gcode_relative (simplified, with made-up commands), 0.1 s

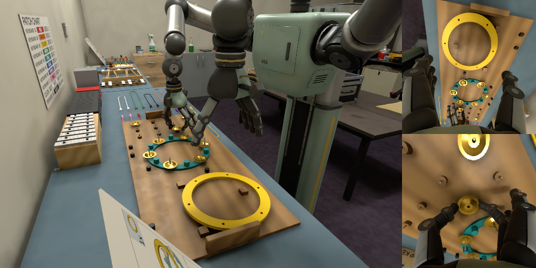R 477 -142 857, -2 2 -100, -70 71 3, 38, tips 0 -29 145, 23 81 144, 0 26 147, -23 80 144. L 510 280 1013, 0 0 -100, 100 0 0, 126, tips 0 76 145, 23 -74 147, 0 -74 147, -23 -74 147. Base. Camera 769 685 1239, -39 -81 -43, -90 44 0

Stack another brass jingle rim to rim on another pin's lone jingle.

T1 G91 G1 X0.0 Y0.9 Z7.3 A0.0 B0.0 C0.0 S23.1
